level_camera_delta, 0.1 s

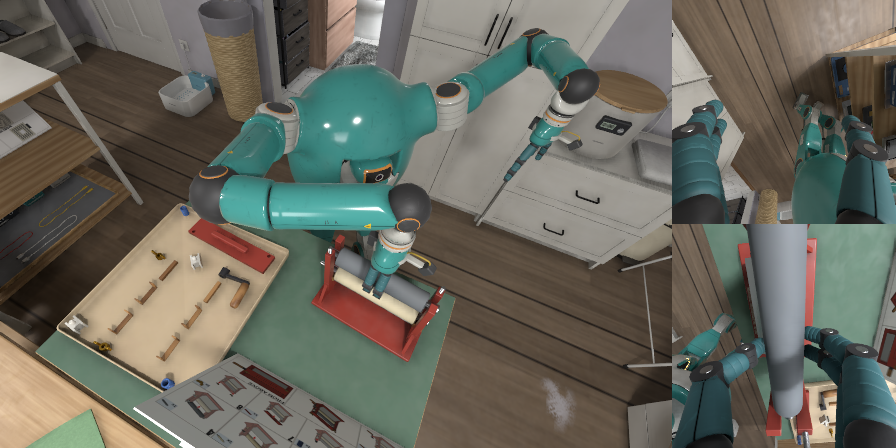R 125 601 300, 0 100 0, -52 1 -85, 38, tips 0 -27 145, 12 27 146, -12 27 146. L 554 601 658, 0 100 0, -76 0 -65, 126, tips 0 75 145, 12 -74 147, -12 -74 147. Base. Camera 782, 4 81 58, 100 -5 0

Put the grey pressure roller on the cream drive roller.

R500503501500500500485t500528489i500476493m500476493 L500500500 B500500500
